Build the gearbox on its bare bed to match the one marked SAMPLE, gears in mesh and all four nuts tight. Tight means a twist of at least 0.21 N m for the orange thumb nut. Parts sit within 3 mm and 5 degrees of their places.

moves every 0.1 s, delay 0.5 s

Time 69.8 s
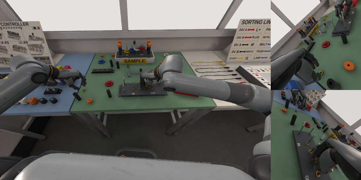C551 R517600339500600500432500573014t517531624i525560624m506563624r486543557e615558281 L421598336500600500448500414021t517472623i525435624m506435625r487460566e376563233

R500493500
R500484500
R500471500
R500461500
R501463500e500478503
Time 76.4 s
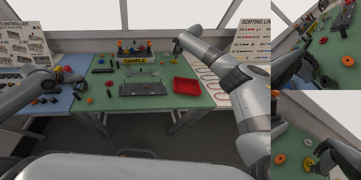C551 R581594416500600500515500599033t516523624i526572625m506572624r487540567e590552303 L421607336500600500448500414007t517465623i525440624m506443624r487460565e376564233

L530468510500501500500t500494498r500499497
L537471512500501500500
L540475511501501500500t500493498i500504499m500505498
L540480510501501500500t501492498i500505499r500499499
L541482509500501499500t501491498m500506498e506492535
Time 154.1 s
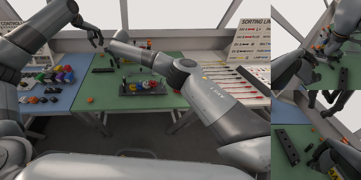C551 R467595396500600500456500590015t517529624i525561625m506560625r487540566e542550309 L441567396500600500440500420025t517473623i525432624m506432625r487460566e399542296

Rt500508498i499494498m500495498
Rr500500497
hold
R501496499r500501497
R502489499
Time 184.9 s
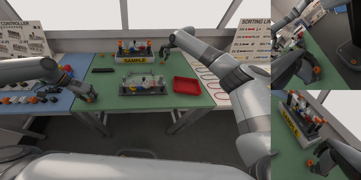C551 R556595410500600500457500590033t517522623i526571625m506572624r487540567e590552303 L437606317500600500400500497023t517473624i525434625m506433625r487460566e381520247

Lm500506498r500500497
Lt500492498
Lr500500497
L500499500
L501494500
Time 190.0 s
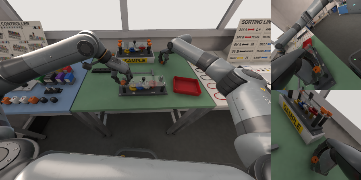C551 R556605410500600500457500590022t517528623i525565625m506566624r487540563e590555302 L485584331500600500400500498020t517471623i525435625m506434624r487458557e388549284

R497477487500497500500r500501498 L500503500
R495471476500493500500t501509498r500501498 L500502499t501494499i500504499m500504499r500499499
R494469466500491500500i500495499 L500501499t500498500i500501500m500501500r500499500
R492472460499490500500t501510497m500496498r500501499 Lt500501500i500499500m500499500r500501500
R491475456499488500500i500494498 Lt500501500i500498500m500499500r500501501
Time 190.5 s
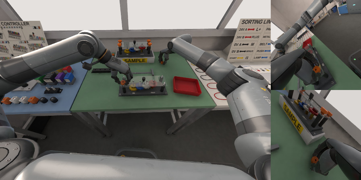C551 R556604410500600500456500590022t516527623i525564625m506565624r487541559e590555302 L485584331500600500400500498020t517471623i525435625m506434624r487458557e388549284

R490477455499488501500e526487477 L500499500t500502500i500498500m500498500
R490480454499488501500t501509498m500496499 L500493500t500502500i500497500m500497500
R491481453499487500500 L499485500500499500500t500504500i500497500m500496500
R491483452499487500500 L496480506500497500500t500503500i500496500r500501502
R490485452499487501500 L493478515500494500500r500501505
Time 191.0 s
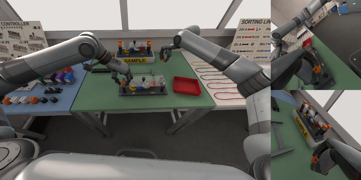C551 R553588394501600501443500582021t517528623i525565625m506566624r486542556e606550292 L485586331500600500400500498023t517473623i525434625m506433625r487458557e388549284

R489487451498487501500 L487478528500489500500t500502500r500501505
R490489451498487500500 L481479540500484500500r500501506
R490492451499487500500e512488476 L478482545500482500500r500500505
R490496451499487500500e511487475 L477485546500481500500
R491503457499488500500e508490479 L477487547501481500500r500500502
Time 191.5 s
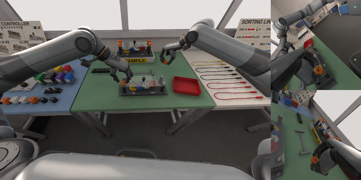C551 R548579371501600501428500569021t516527623i525564624m506565624r486543556e616545281 L484580332500600500400500496030t517476623i526430625m506429625r487458558e388547284

R493509466499490501500 L478488547501481500500
R496512479499494501500 L478490548500481500500e509494510
R498511491 L478492548500481501500
R499506497499499500500 L478494548501481501500
L478496546501481500500
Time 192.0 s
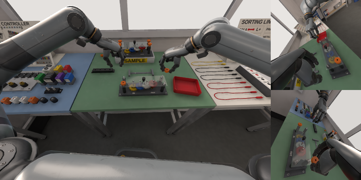C551 R543574344501600501413500550021t516527623i525564624m506565624r486543556e624539268 L474570353500600499405500468033t517478623i526428625m506429625r487460566e390544287

R500500500 L479499542501483500500
L482502536501485500500
L489506525501490501500
L495508514501495501500
L498505505
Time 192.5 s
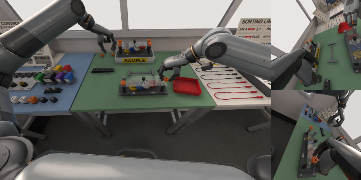C551 R541578334500600500409500541021t516527623i525564624m506565624r486543556e626538262 L462564379500600499423499436033t517478623i526428625m506429625r487460567e396541293

L499502501501499500500
hold
hold
R500502500
R499504500
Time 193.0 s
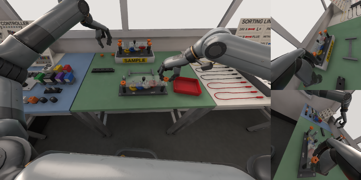C551 R541578334500600500409500541021t516527623i525564624m506565624r486543556e626538262 L454566395500600499439499421033t517478623i526428625m506429625r487460567e402542299

R499507500
R500509500
R500507500
R500504500
R500502500
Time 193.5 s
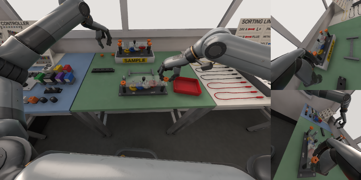C551 R541579334500600500409500541021t516527623i525564624m506565624r486543556e626538262 L453566396500600500440500420033t517478623i526428625m506429625r487460567e402542299

hold
hold
R500501500
R500502500
R500503500
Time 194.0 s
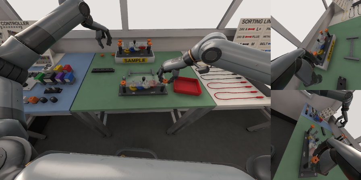C551 R541582334500600500409500541021t516527623i525564624m506565624r486543556e626539262 L453566396500600500440500420033t517478623i526428625m506429625r487460567e402542299

R500503499t501507498i500496499m500497499
Rt500503500i500499500m500499500
Rt500499500i500501500m500501500
R500501500t500499500i500501500m500502500
Rt500498500i500502500m500502500
Rt500498500i500503500m500503500
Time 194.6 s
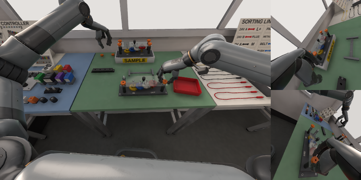C551 R541583334500600500409500541021t516527623i525564624m506565624r486543556e626539262 L453566396500600500440500420033t517478623i526428625m506429625r487460567e402542299

Rt500496500i500504500m500503500
Rt500498500i500504500m500503500r500499502
Rt501498500i500503500m500502500r500498506
Ri500502500r500498508
Rm500501500r500498506
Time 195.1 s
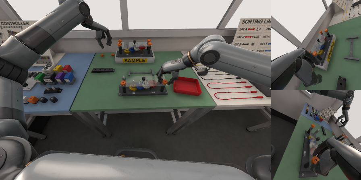C551 R541584334500600500409500541025t516525623i525566625m506567624r486543556e626540262 L453566396500600500440500420033t517478623i526428625m506429625r487460567e402542299

Rr500500505
R500499500
R500494500
R503487501500502500500r500500501
R511478504500506500500
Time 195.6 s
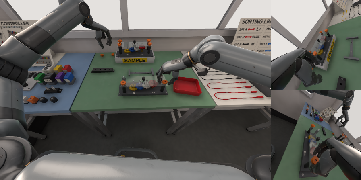C551 R541584334500600500409500541032t517522623i526571625m506571624r487540563e626540262 L453566396500600500440500420033t517478623i526428625m506429625r487460567e402542299

R520471506500510500500
R527472508500513500500
R533478510500516500500
R534483511500517500500
R534487511499517500500
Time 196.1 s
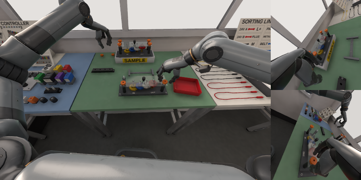C551 R543578335500600500410500544033t517522623i526571625m506571624r487540567e626537261 L453566396500600500440500420033t517478623i526428625m506429625r487460567e402542299

R534490511500517500500
R533493511500516499500
R530495509500514499500
R524498507500512500500
R517500505500509500500
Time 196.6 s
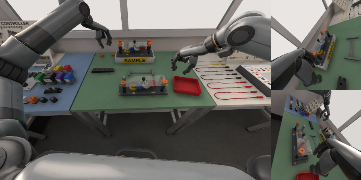C551 R558567340500600500425500566033t517522623i526571625m506572624r487540567e627531253 L453566396500600500440500420033t517478623i526428625m506429625r487460567e402542299

R509502503500505499500
R504502502
hold
hold
hold
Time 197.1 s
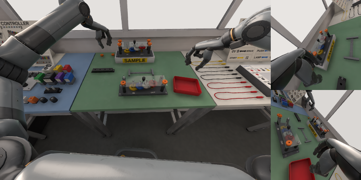C551 R574565345500600500445500584033t517522623i526571625m506572624r487540567e627527246 L453566396500600500440500420033t517478623i526428625m506429625r487460567e402542299

L497496502500499500500
L492495505500496500500
L483501512500491500500
L474511518500487500500
L468521523500484500500
L464529525500482500500e502506502
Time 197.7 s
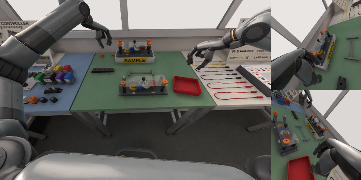C551 R576565346501600500447501585033t517522623i526571625m506572624r487540567e627527246 L453566396500600500440500420033t517478623i526428625m506429625r487460567e402542299

L464533525501482500500
L467534523501484501500
L472535520500486501500
L479532516501489500500
L487525510501493500500
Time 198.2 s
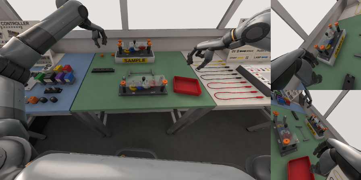C551 R576565346501600500447500585033t517522623i526571625m506572624r487540567e627527246 L443570403500600499456500410033t517478623i526428625m506429625r487460567e403543300

L493516504
R500500499 L498507501501499501500
L500502500
L500500500
hold
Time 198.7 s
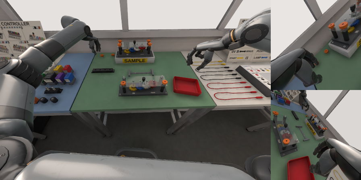C551 R576566346501600500447501585033t517522623i526571625m506572624r487540567e627527245 L426589414500600500482500402033t517478623i526428625m506429625r487460567e407549303

B501500500
B510500500
B525500500
B538500500
B543500499
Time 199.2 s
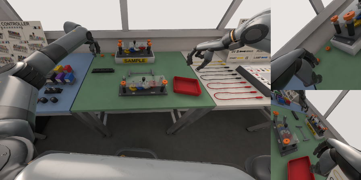C551 R576566346501600500447500585033t517522623i526571625m506572624r487540567e627527245 L425593416500600500485500401033t517478623i526428625m506429625r487460567e407551303

B539500499
B527500499
hold
hold
hold
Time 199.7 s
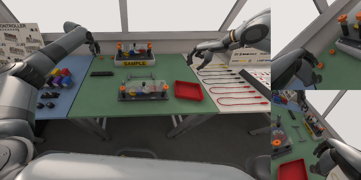C551 R576566346501600500447500585033t517522623i526571625m506572624r487540567e627527243 L425593416500600501485500401033t517478623i526428625m506429625r487460567e407551301

hold
hold
hold
hold
hold
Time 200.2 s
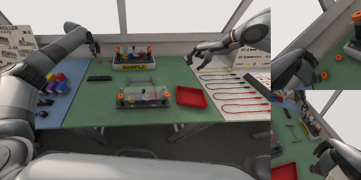C551 R576566346501600500447500585033t517522623i526571625m506572624r487540567e627527246 L425593416500600500485500401033t517478623i526428625m506429625r487460567e407551304

hold
hold
L500502499
L500504498
L499508498
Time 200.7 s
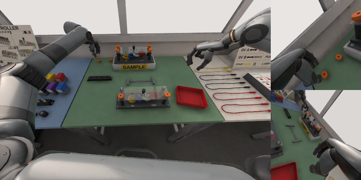C551 R576566346501600500447500585033t517522623i526571625m506572624r487540567e627527246 L425593416500600500485500401033t517478623i526428625m506429625r487460567e407551303

L499511499
L500508499
hold
hold
hold
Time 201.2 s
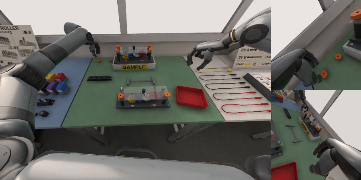C551 R576566346501600500447500585033t517522623i526571625m506572624r487540567e627527245 L425594415500600500485500401033t517478623i526428625m506429625r487460567e407552303

L500503500
L501507501
L502512501499500499500
L502516500
L501518500
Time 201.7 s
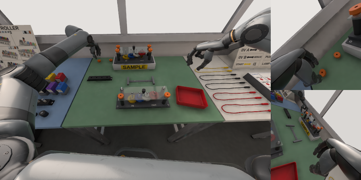C551 R576566346501600500447500585033t517522623i526571625m506572624r487540567e627527245 L425597415500600500485500401033t517478623i526428625m506429625r487460567e406553302

L500516500
L500511500
L500507500
hold
hold
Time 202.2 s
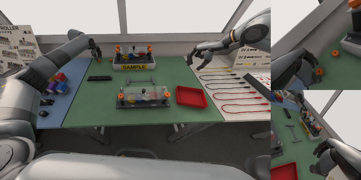C551 R576566346501600500447500585033t517522623i526571625m506572624r487540567e627527245 L425603415501600499485499401033t517478623i526428625m506429625r487460567e407555303

Lt500498500i500503500m500503500
Lt500495500i500505500m500505500
L500500500i500505500m500505500
Lt500496500i499505500m500505500
Lt500496500i500505500m500505500
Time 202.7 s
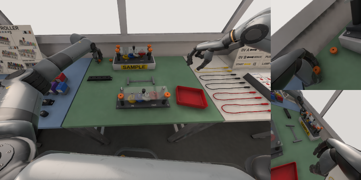C551 R576566346501600500447500585033t517522623i526571625m506572624r487540567e627527245 L425607415501600499485500401033t517478623i526428625m506429625r487460567e408557303

Lt500499499i500501499m500501499
Lt500494498i500502499m500502498r500500498
Lt501490498i500503499m500504498r500500497
hold
Li500504499r500500497
Lt501491498i500506499m500506498r500500497
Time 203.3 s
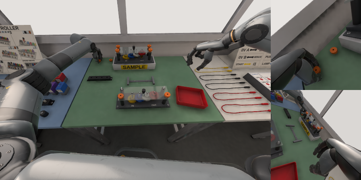C551 R576566346501600500447500585033t517522623i526571625m506572624r487540567e627527245 L425607415501600500485500401023t517474624i525435625m506434625r487460567e408557303

hold
Lr500500497
L500498499
L500492499t501492499i500504499r500500497
L502485497500501500500t501494499i500503499m500504499r500499498
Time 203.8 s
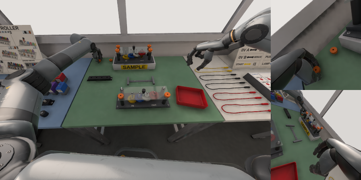C551 R576566346501600500447500585033t517522623i526571625m506572624r487540567e627527245 L425608415501600499485500401021t517472623i525435625m506434625r487460564e408557303

L508474488500505500500r500499498
L514467478500510500500r500499499
L519467469500515500500t500492498r500499499e476484482
L523471463500518500500t500491498i500504499r500499499
L525475460499519500500t500490497m500505498r500499499
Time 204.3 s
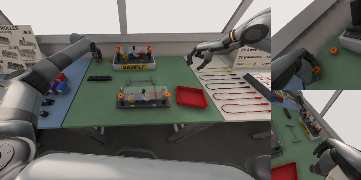C551 R576566346501600500447501585033t517522623i526571625m506572624r487540567e627527245 L425606415501600499485500401021t517472623i525435625m506435624r487460559e408557302

L525480460499519500500t501490497i500505499
L525483461499519500500
L525485460499519499500m500506498
L525487460499519499500
L525488460499519500500
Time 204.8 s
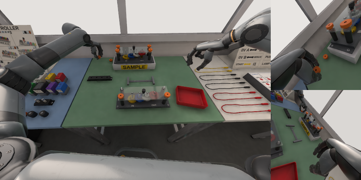C551 R576566346501600500447501585033t517522623i526571625m506572624r487540567e627527245 L434591402500600501465501406021t517472624i525435625m506435625r487458557e397550295

L526489460499519500500
L526490460499519499500
L525492460499520499500e494493490
L525493460499520500500
L525493460499519500500
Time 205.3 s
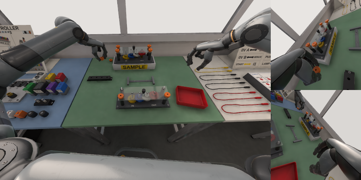C551 R576566346501600500447501585033t517522623i526571625m506572624r487540567e627527245 L447581381500600501435500424021t517472623i525435625m506435625r486458557e389547285

L525495460499519500500
L525496461499519499500
L526498461499519499500
L526501460499519500500
L525504460499519500500
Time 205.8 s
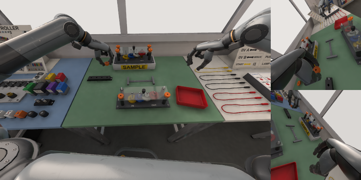C551 R576566346501600500447501585033t517522623i526571625m506572624r487540567e627527245 L461576359500600500412500452021t517472623i525435625m506435625r486458557e386543280

L523507465499517500500e503502505
L519512470499514500500
L512513481500509499500
L506512491500505499500
L502507497
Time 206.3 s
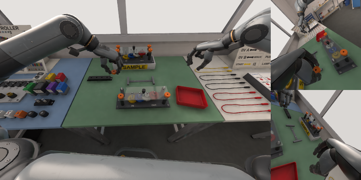C551 R576566346501600500447501585033t517522623i526571625m506572624r487540567e627527245 L475574338500600500401500485021t517472623i525435625m506435625r486458557e386544280

hold
hold
L500501499
L500504499
L500507499
